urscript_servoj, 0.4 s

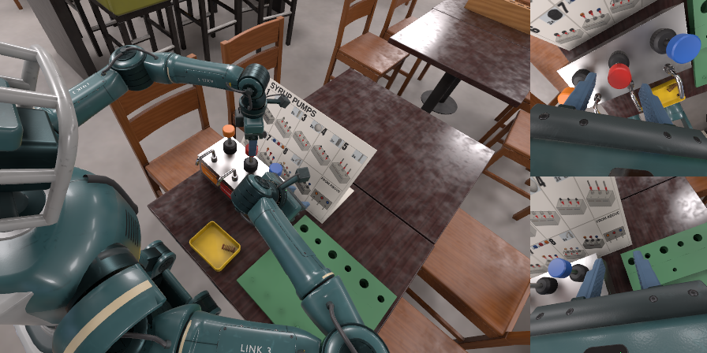R joints 107 56 -102 133 -127 84 -89, 469 -217 244, 69 -13 -71, -18 -98 0, 44. L joints 99 8 -89 69 -83 95 -158, 517 0 235, 0 0 -100, -64 -77 0, 66. Torso joints 340. Base. Camera 122 -376 850, 45 35 -82, 69 -72 7
servoj([1.8617, 0.9817, -1.7844, 2.3276, -2.2197, 1.4614, -1.5580]) # right
rq_move(153) # right
servoj([1.7252, 0.1390, -1.5533, 1.2045, -1.4457, 1.6611, -2.7604]) # left
rq_move(103) # left
set_torso([0.340])
set_base([0.000, 0.000, 0.0000])

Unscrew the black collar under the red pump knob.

servoj([1.6954, 0.1381, -1.5695, 1.2061, -1.4661, 1.6311, -2.7599]) # left
